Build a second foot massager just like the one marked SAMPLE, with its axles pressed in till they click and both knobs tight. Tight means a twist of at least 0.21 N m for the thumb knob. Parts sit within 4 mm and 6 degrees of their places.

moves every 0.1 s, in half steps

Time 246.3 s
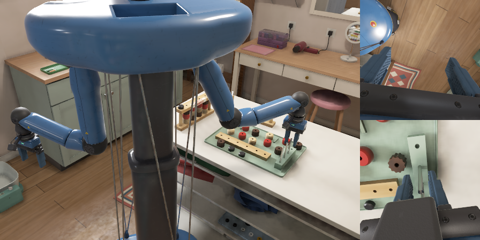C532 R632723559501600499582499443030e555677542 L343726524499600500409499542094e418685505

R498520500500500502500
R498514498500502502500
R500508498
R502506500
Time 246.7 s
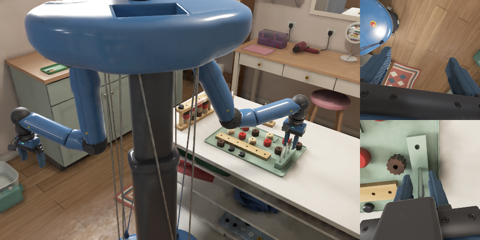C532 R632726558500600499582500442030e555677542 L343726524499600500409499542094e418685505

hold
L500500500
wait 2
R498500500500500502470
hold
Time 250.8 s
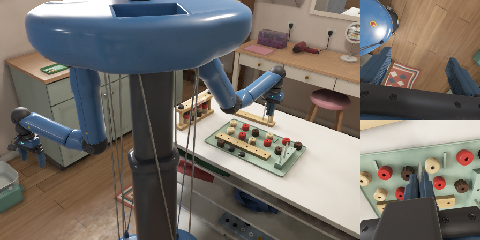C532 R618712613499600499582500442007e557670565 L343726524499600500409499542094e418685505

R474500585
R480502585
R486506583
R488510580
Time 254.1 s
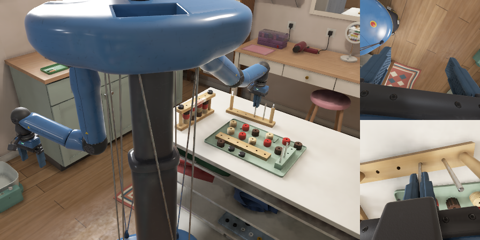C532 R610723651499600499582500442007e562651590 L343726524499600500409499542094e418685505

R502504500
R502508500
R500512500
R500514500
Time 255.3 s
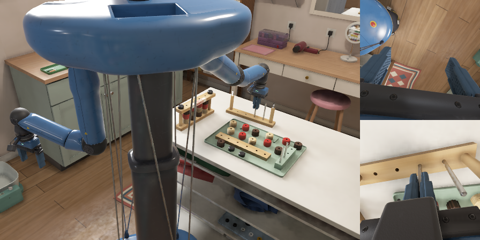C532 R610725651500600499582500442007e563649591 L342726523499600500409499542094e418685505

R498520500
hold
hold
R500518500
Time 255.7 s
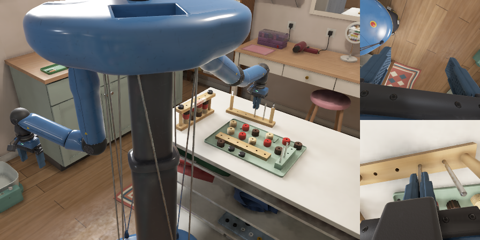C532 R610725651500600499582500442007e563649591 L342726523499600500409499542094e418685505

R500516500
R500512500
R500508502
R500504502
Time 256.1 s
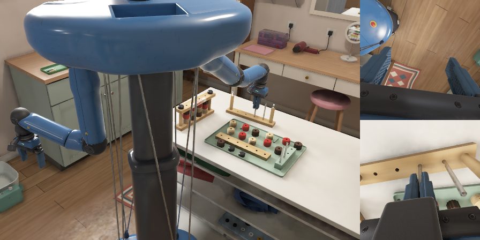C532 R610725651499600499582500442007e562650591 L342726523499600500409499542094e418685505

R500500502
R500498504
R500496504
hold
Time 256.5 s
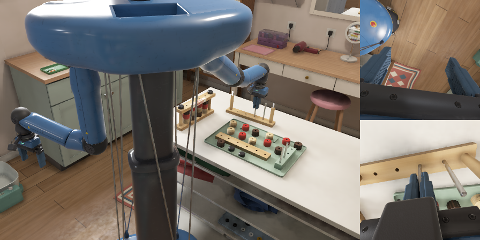C532 R610725652499600499582500442007e562650591 L343726524499600500409499542094e418685505

hold
hold
R500500498500500500529
R500502498
hold
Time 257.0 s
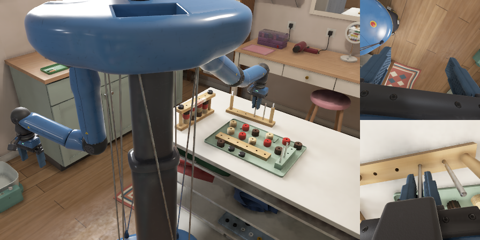C532 R610726651499600499582500442024e562650591 L342726524499600500409499542094e418685505

hold
hold
hold
hold
R496498496
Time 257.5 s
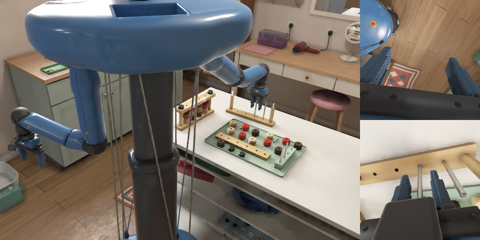C532 R611726651499600499582500442036e562650591 L343726524499600500409499542094e418685505

R492494490
R487490481
R483486473
R480484465
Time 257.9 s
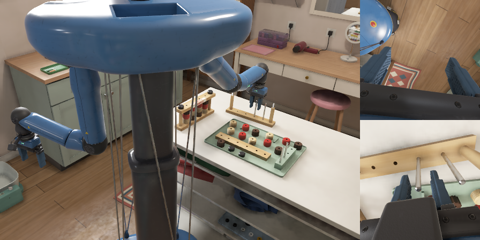C532 R608724648500600499582500442036e559657586 L343726524499600500409499542094e418685505

R478482461
R480484461
R486486461
R498492462
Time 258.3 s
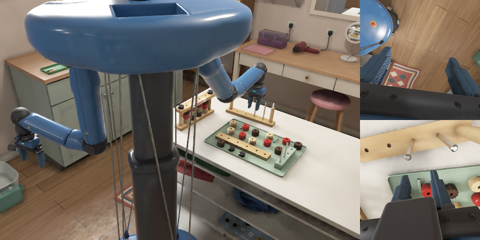C532 R604720639500600499582500442036e553666578 L343726524499600500409499542094e418685505

R508498462
R514500457
R520502449
R525504439
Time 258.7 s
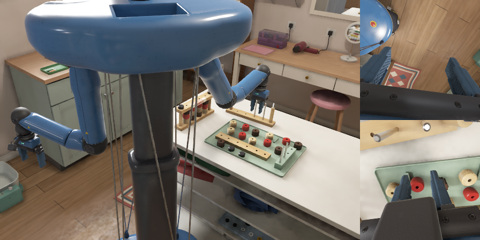C532 R607720629499600499582500442036e553669572 L343726524499600500409499542094e418685505

R527504431
R529504425
R532504421
R532502419
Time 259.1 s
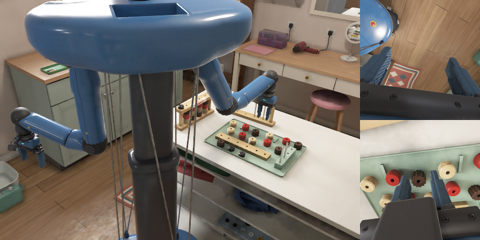C532 R613721613499600499582500442036e553673563 L343726524499600500409499542094e418685505

R532500419
R532500417
R534502417
R532506417
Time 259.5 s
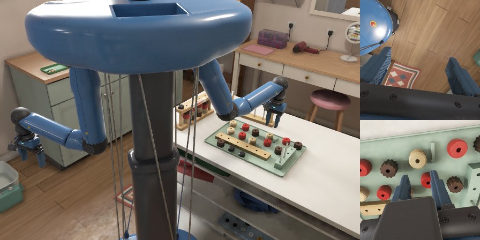C532 R620721595499600499582500442036e553675555 L343726524499600500409499542094e418685505

R530506417
R530502417
R530498421
R527502429
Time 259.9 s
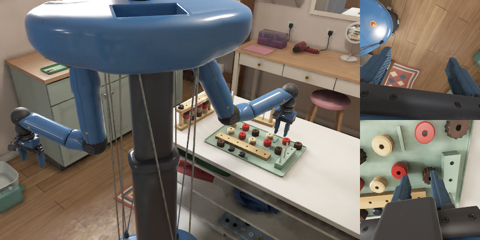C532 R627721577499600499582500442036e554676548 L343726524499600500409499542094e418685505

R523504441
R518504451
R516500457
R514500465
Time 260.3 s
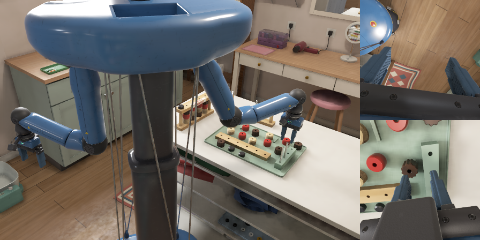C532 R631722565499600499582500442036e556676545 L343726524499600500409499542094e418685505

R509500470
R501502476
R493506478
R487508477
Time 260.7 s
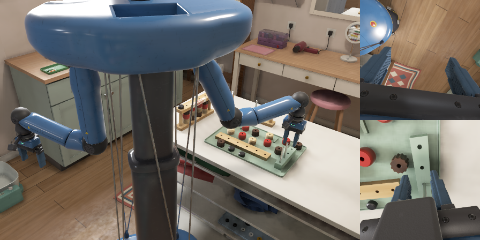C532 R631723559499600499582500442036e555677543 L343726524499600500409499542094e418685505

R483508475
R479508471
R479510471
R483508475
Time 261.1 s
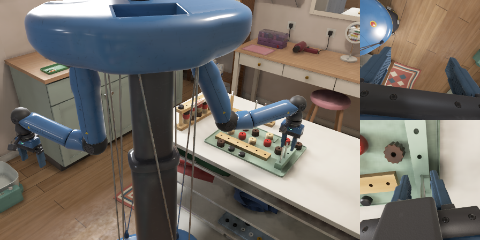C532 R627725553499600499582500442036e550679540 L343726524499600500409499542094e418685505

R487506479
R491504488
R492502492
hold
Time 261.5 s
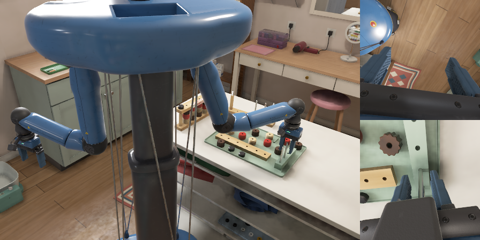C532 R625726550499600499582500442036e547680539 L343726524499600500409499542094e418685505

hold
hold
R502500502500500500464
hold
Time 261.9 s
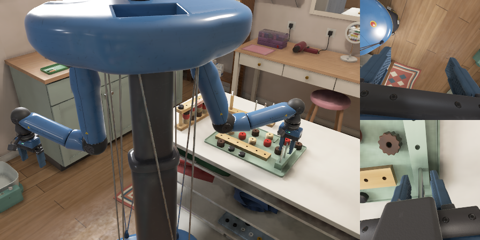C532 R625726550499600499582500442036e548680539 L343726524499600500409499542094e418685505

hold
hold
hold
hold
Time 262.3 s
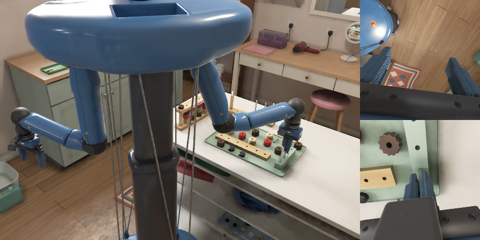C532 R625726550499600499582500442007e548680539 L343726524499600500409499542094e418685505

hold
hold
R500494500
R500486500
R500476500
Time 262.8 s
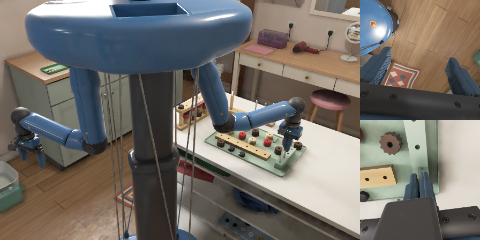C532 R625724550499600499582500442007e548680539 L343726524499600500409499542094e418685505

R500470500
R500466500
R498468502
R500476508
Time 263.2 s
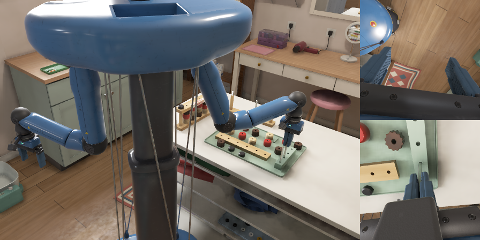C532 R625717550500600499582500442007e549679539 L343726524499600500409499542094e418685505

R503486516
R507490528
R508494542
R508494556
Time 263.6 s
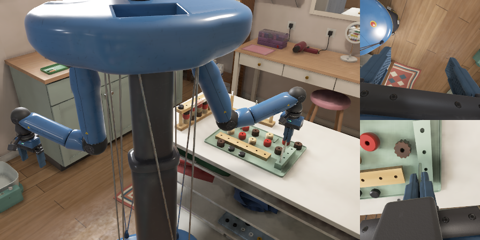C532 R626715558499600499582500442007e552678541 L343726524499600500409499542094e418685505

R507492568
R505492578
R498494580
R493494578
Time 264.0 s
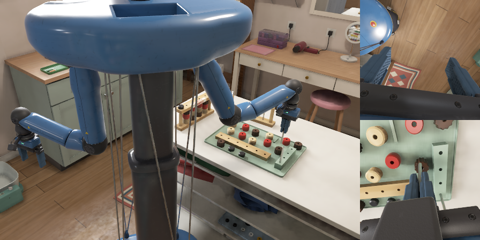C532 R627714575499600499582500442007e555676548 L343726524499600500409499542094e418685505

R487494575
R479496573
R471498571
R467498575
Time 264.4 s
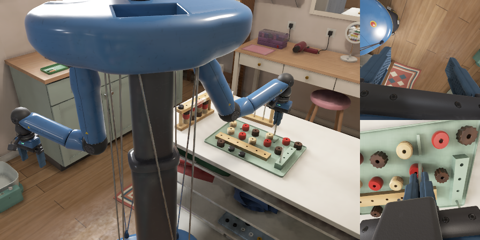C532 R622713591499600499582500442007e555675554 L343726524499600500409499542094e418685505

R462496580
R464498583
R466500583
R466500581
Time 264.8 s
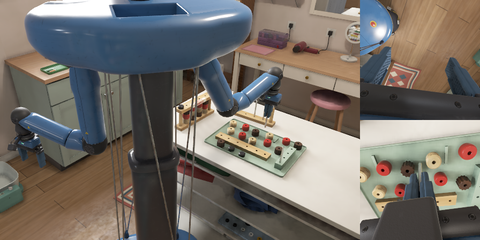C532 R614713610499600499582500442007e553673562 L343726524499600500409499542094e418685505

R465502577
R463500576
R461498576
R464498579
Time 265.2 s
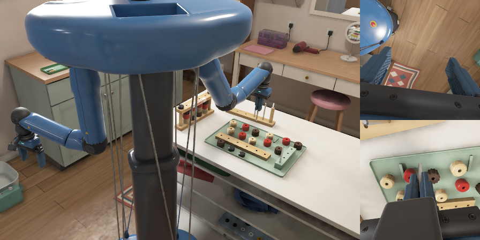C532 R606713627499600499582500442007e552670570 L343726524499600500409499542094e418685505

R468500579
R474504579
R479508575
R483512569
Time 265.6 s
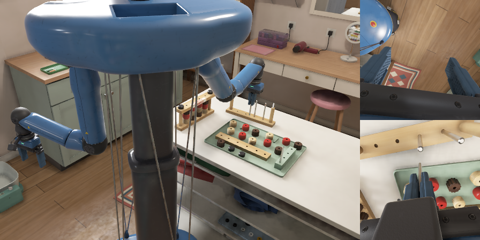C532 R600715644499600498582500442007e553664580 L343726524499600500409499542094e418685505

R487516563
R492520556
R496520550
R500516536
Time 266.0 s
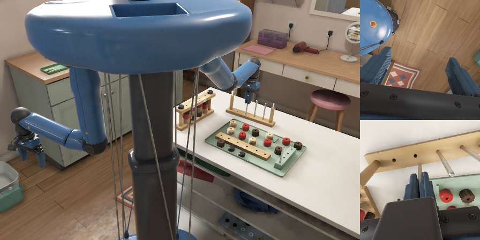C532 R599720656499600499582500442007e555656590 L343726524499600500409499542094e418685505

R503510524
R503506514
R504502508
hold
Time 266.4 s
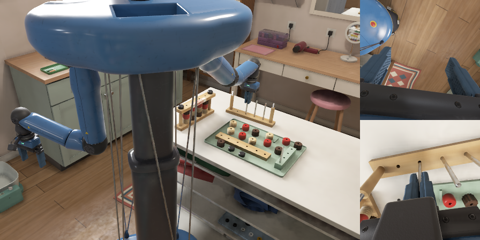C532 R599721659499600499582500442007e556652593 L343726524499600500409499542094e418685505

hold
hold
R500500500
R500502502
hold
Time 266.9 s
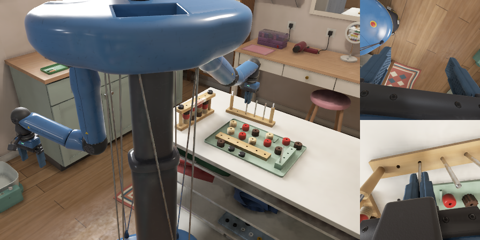C532 R599721659499600499582500442007e556651594 L343726524499600500409499542094e418685505

R500500502
R500502500
R500506500
R500506500
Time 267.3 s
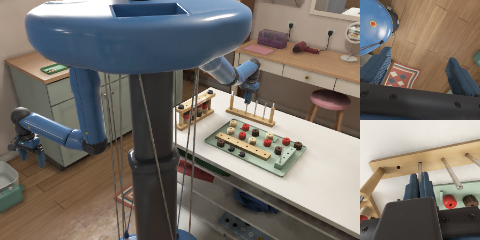C532 R599722660499600499582500442007e557651594 L343726524499600500409499542094e418685505

R500504500
R500506500
R500508500
R500510500
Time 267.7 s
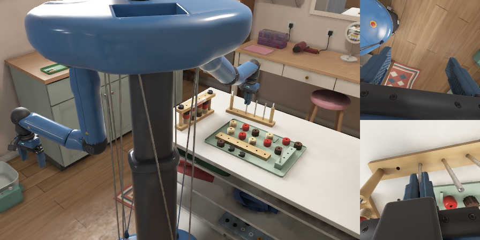C532 R599724660499600499582500442007e557650595 L342726524499600500409499542094e418685505

R500510502
R500508502
R500508502
R500510500
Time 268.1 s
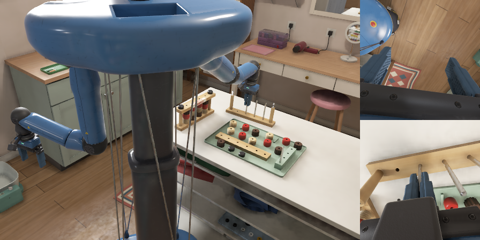C532 R599725660499600499582500442007e557649595 L342726523499600500409499542094e418685505

R500514500
R500516500
hold
R502516500
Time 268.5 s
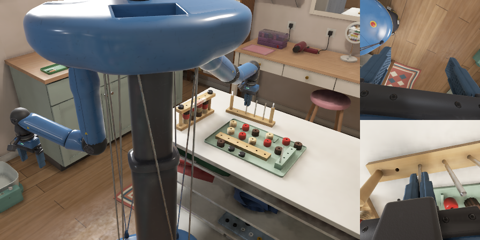C532 R599725660499600499582500442007e558648596 L342726523499600500409499542094e418685505

hold
hold
R500514500
R500510500
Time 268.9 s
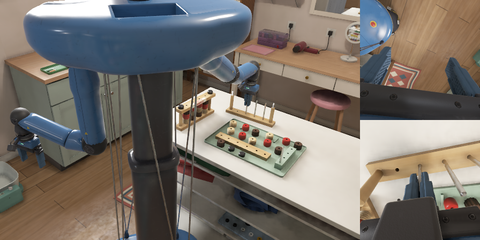C532 R599725660499600499582500442007e558648595 L342726523499600500409499542094e418685505

R500506500
R500500500
R500498500
R500496500
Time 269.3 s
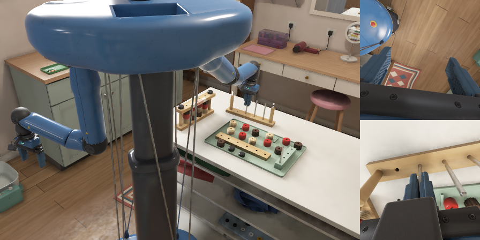C532 R599725660499600499582500442007e557650595 L343726524499600500409499542094e418685505

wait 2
R500494500
R500492500
R500492500
hold
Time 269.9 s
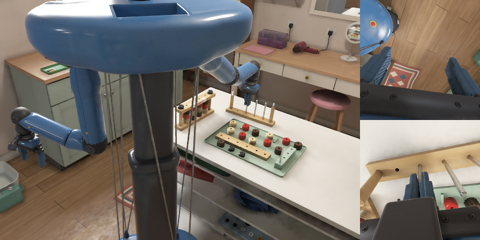C532 R599725660499600499582500442007e557650594 L343726524499600500409499542094e418685505

hold
R500500500500500498529
R500504500
R498502498
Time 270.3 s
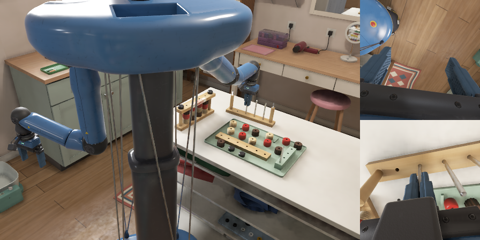C532 R599725660500600499582500442007e557650595 L343726524499600500409499542094e418685505

hold
hold
hold
R500502500
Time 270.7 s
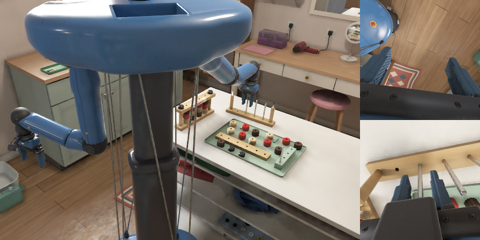C532 R599725660500600499582500442036e557650594 L343726524499600500409499542094e418685505

hold
hold
hold
R498496494
R494492490
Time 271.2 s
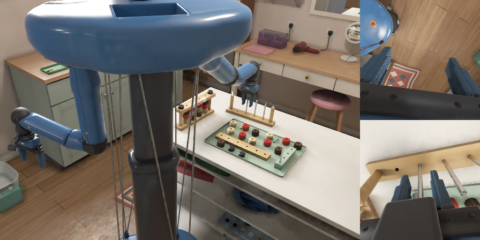C532 R599725659500600499582500442036e556651594 L343726524499600500409499542094e418685505

R487490481
R481488475
R477486469
R476484465
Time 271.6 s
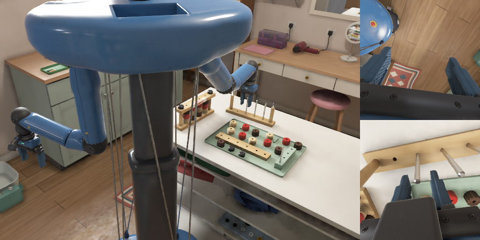C532 R595722654500600500582500442036e552659588 L343726524499600500409499542094e418685505

R478486463
R486488465
R498494466
R508500464
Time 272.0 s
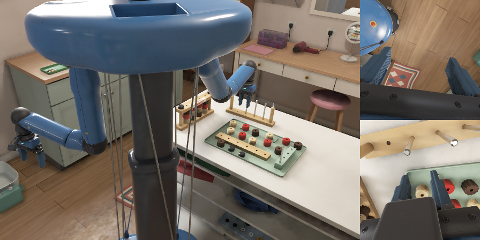C532 R592720646500600500582500442036e548666580 L342726524499600500409499542094e418685505

R514502455
R520502447
R523504439
R523504431
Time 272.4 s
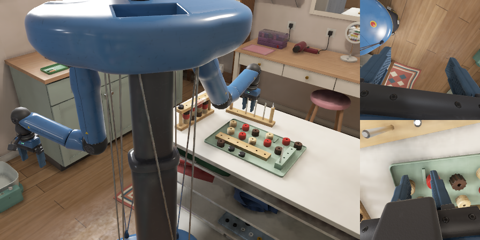C532 R596721635500600500582500442036e548671573 L343726524499600500409499542094e418685505

R527504423
R530504419
R530506419
R530508419
